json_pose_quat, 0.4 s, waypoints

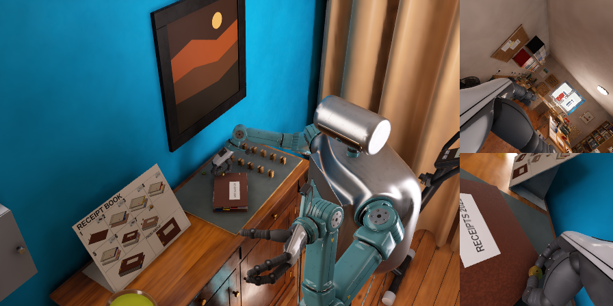R 344 -558 43, -1 0 -100, 98 18 -1, 7, tips 17 31 107, 18 61 107, 7 44 66. L 465 407 611, 99 -11 0, -11 -99 0, 96, tips 15 12 123, 21 -106 124, 4 -106 125. Base. Camera 622 1024 1339, -16 -79 -59, -97 22 -3
{"right": {"position": [0.344, -0.558, 0.043], "rotation": [0.002, -0.639, -0.769, 0.005], "gripper": 0.007, "thumb": [0.017, 0.031, 0.107], "index": [0.018, 0.061, 0.107], "middle": [0.007, 0.044, 0.066]}, "left": {"position": [0.465, 0.407, 0.611], "rotation": [0.041, 0.706, -0.040, 0.706], "gripper": 0.096, "thumb": [0.015, 0.012, 0.123], "index": [0.021, -0.106, 0.124], "middle": [0.004, -0.106, 0.125]}, "base": [0.000, 0.000, 0.000]}

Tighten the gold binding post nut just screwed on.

{"right": {"position": [0.342, -0.557, 0.042], "rotation": [0.001, -0.893, -0.450, 0.001], "gripper": 0.000, "thumb": [0.019, 0.037, 0.104], "index": [0.019, 0.055, 0.104], "middle": [0.007, 0.045, 0.063]}, "left": {"position": [0.465, 0.408, 0.611]}}
